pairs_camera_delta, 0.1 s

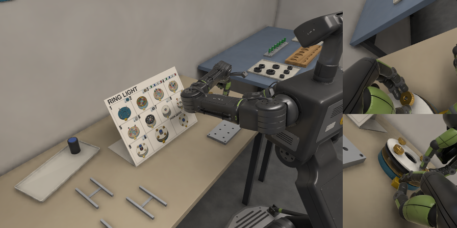R 384 -16 1404, -28 73 63, -88 -45 13, 0, tips 33 78 94, 29 110 121, 5 40 64, -10 38 59, -22 38 55. L 296 -108 1429, 2 83 56, -29 54 -79, 16, tips 15 -27 124, 24 -61 125, 6 -56 125, -10 -40 65, -21 -39 59. Base. Camera 1614, -2 -83 -55

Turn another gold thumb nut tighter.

R: position x=+2 y=+7 z=+2 rotation rx=-0.5 ry=+0.8 rz=-1.6 thumb thumb_x=+0 thumb_y=+0 thumb_z=+1 index index_x=+0 index_y=-14 index_z=+4 ring ring_x=+0 ring_y=+0 ring_z=+1 little little_x=+0 little_y=+0 little_z=+0 | L: position x=+0 y=+0 z=+0 grip=-16 thumb thumb_x=+3 thumb_y=-29 thumb_z=-11 index index_x=-2 index_y=+14 index_z=-5 middle middle_x=-1 middle_y=+13 middle_z=-7 ring ring_x=+0 ring_y=+0 ring_z=-3 little little_x=+1 little_y=+0 little_z=-3 | base forward=+0 left=+0 turn_left=+0.0
